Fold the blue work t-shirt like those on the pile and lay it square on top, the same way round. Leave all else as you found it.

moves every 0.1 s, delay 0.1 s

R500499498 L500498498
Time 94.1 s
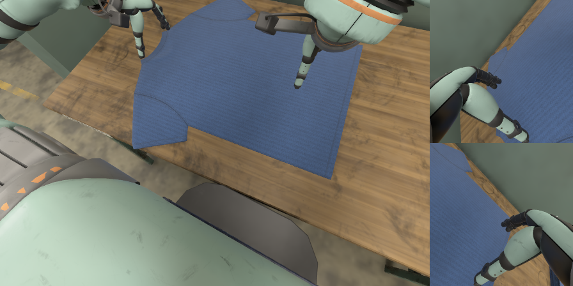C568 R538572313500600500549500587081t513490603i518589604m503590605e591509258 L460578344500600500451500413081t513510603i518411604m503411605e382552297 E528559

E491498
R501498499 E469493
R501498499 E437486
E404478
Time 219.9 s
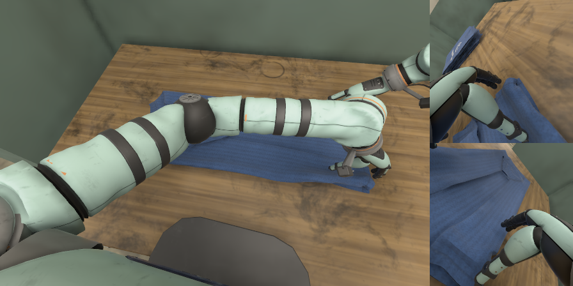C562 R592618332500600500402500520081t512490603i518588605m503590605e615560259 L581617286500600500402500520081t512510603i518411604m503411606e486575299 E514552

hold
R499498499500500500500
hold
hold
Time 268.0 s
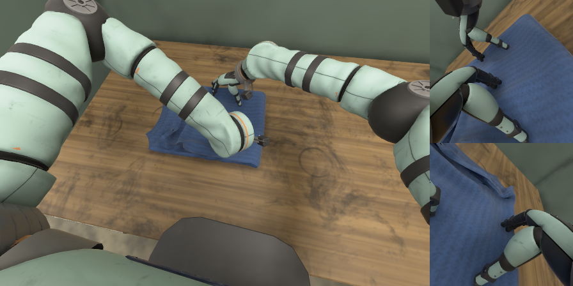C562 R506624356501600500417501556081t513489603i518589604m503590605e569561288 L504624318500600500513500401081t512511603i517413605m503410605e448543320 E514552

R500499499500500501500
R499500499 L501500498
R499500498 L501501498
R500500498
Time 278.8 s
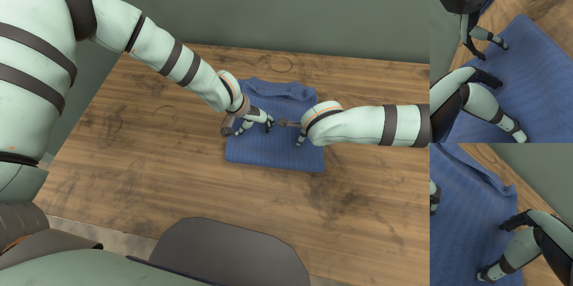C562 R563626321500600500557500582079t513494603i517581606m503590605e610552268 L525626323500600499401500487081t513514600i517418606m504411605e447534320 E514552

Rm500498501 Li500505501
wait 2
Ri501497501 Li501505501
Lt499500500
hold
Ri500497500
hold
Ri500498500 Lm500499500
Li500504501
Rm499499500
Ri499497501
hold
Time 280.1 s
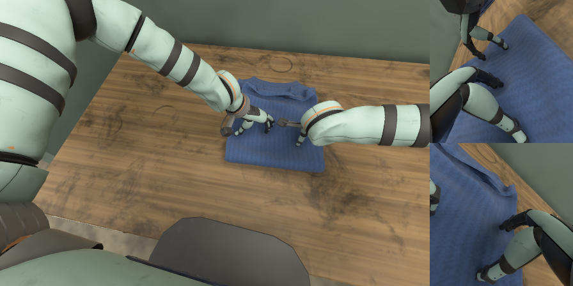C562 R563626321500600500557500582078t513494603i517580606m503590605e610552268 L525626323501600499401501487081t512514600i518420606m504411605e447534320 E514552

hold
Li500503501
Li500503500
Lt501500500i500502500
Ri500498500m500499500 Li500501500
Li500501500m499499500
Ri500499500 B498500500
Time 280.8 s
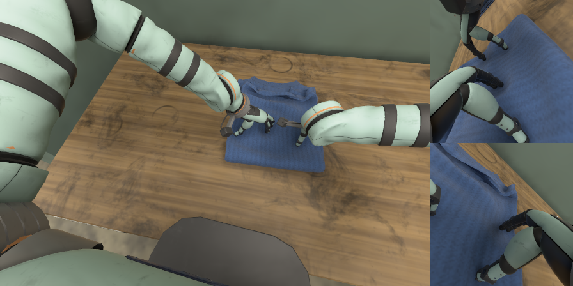C562 R563626321500600500557500582078t513494603i517580606m503590605e610552268 L525626323501600499401500487081t513514600i517419606m504410605e447534320 E514552

Rt500501500 B497500500
B495499500
B494499500
B493500500
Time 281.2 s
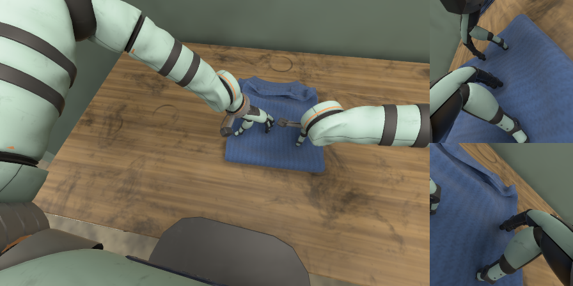C562 R563626320500600500557500582078t513495603i517581606m503590605e610552267 L525626323501600499401501487081t513514600i517418606m503410605e447534319 E514552

Lt500499500m501501500 B492500500
Rm500498501 B491500500
Li501503501 B491500500
Ri500497501 B490499500
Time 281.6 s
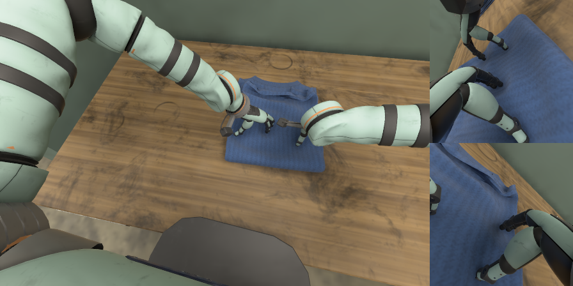C562 R563626320500600500557500582078t514495603i517581606m503590605e610552268 L525626323500600499401500487081t513514600i517418606m503410605e447534319 E514552

B490499500
B490500500
B490500500
B490499500
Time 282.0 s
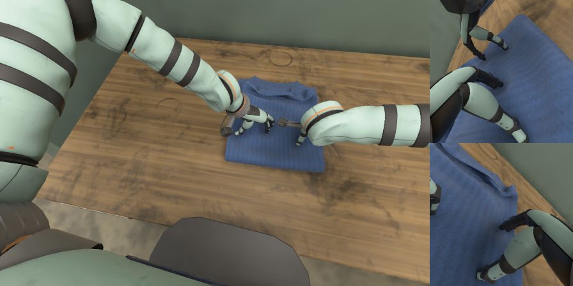C562 R563626321500600500557500582078t514495603i517581606m503590605e610552268 L525626323500600499401500487081t513514600i517419606m504410605e447534320 E514552

Ri501499500 Li501502500 B491499501
Lm500501500 B492500501
B493500500
Rt500499500i500499500 Lt499500500 B494500500
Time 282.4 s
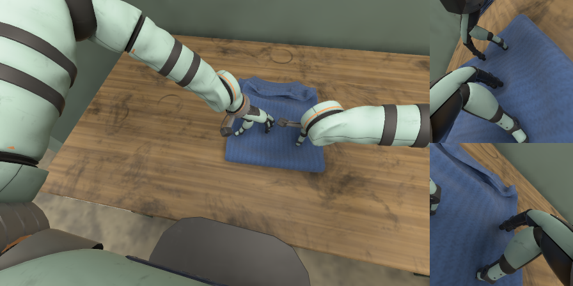C562 R563626321500600500557500582078t514495603i518581606m504590605e610552268 L525626323500600499401500487081t513513600i518419606m504410605e447534320 E514552

Ri500499500 Lm500501501 B495500500
Rt501500500 B496500500
Ri500499500
Rm499497501 Li500503501 B499500500
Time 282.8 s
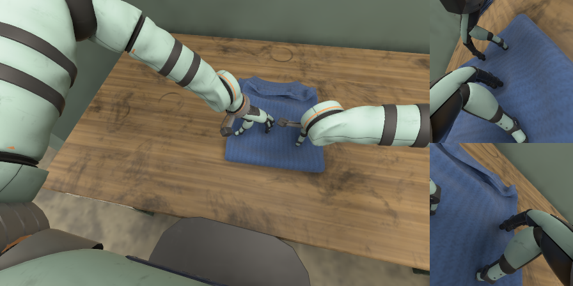C562 R563626321500600500557500582079t514494603i518582606m504590605e610552268 L525626323500600499401500487081t512514600i518418606m504410605e447534320 E514552

Ri499499500m499497500 Lt501500500
B498500500
Ri499498500 B497500500
B496499500
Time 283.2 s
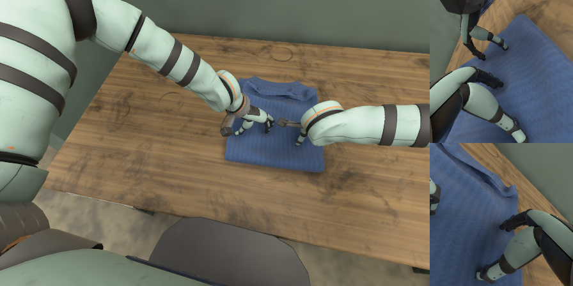C562 R563626321500600500557500582078t514495603i517582606m503590605e610552268 L525626323501600499401500487081t512514600i517419606m503410605e447534319 E514552

B494499500
Ri500497501m500498501 B493500500
Lt501500500i501502500 B493500500
Ri500496501 B492500500
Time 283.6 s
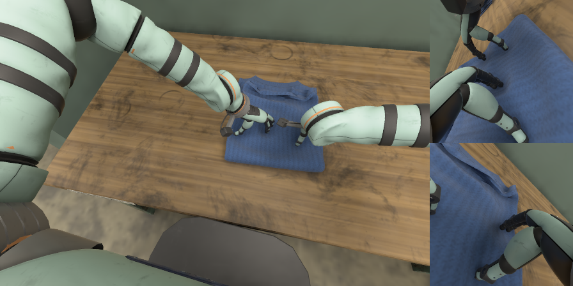C562 R563626321500600500557500582078t515495603i517581606m503589605e610552267 L525626323501600500401500487081t512514600i517419606m503410605e447534319 E514552

Li501501500 B491500500
B490499500
B490499500
Rm501499501 Li501502500 B490500500
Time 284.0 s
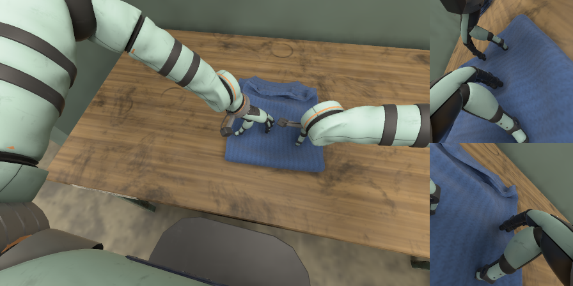C562 R563626320500600500557500582077t515495603i517580606m503589605e610552267 L525626323501600499401501487081t513514600i518419606m503410605e447534319 E514552

Lm500501500 B490500500
Li500503501 B490499500
Ri500497501 B490499500
Rm500499500 Li500504501 B490500501
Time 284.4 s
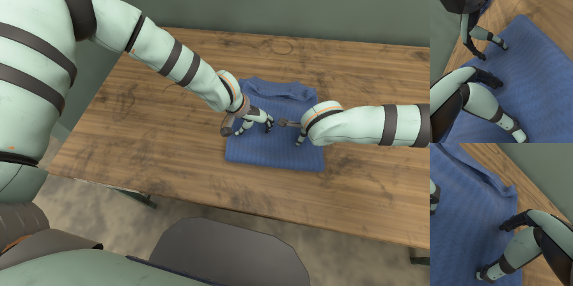C562 R563626321500600500557499582078t515495603i517580606m504590606e610552267 L525626323501600499401500487081t513514600i518419606m503411605e447534319 E514552

B490500501
Rm499499500 B491500500
Li501502500 B492500500
Ri500498500 B493499500
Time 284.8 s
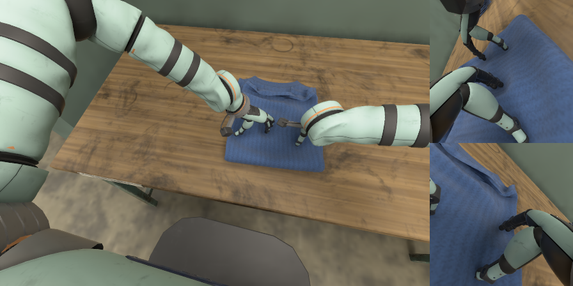C562 R563626321500600501557499582078t515495603i517580607m504590605e610552268 L525626323501600500401500487081t513514600i517420606m503411605e447534320 E514552

Rt499500500i500499500 Lm501500500 B494499500
B495500500
Ri500499500 Li500503501m500499500 B496500500
Ri500499500 Li500504501 B497500500
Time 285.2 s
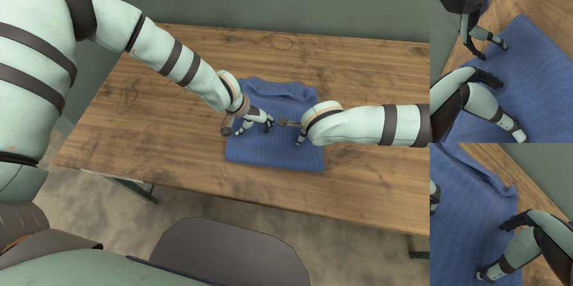C562 R563626321500600500557500582078t514495603i518581606m504590605e610552268 L525626323500600499401500487081t513514600i518419606m504411605e447534320 E514552

Ri500499500
Rm499498500 B496500500
B486499500
B471498500
